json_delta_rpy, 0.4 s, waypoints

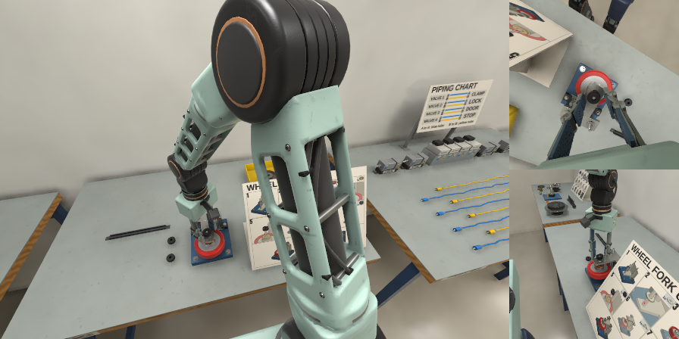R 398 180 132, 0 0 -100, -69 72 0, 41. Base. Camera 2 116 716, 73 -17 -66, -23 -97 0

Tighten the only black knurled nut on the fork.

{"arm": {"position": {"x": -0.2, "y": -0.5, "z": 0.1}, "rotation": {"roll": 0.0, "pitch": 0.0, "yaw": 55.4}}, "base": {"forward": -0.1, "left": 0.1, "turn_left": 0.0}}
